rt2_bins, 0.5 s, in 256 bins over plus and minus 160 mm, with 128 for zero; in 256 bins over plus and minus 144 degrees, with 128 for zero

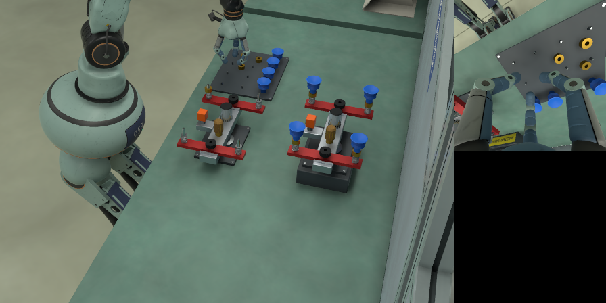R 307 203 93, 0 -1 -100, 81 58 -1, 36, tips 0 -26 147, 23 13 146, -23 13 146. Base. Camera 808 -1449 1230, -23 71 -66, 96 30 -1

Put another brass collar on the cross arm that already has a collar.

0 132 180 103 128 128 128 189 128 128 128 128 128 128 128 128 128 128 128 128
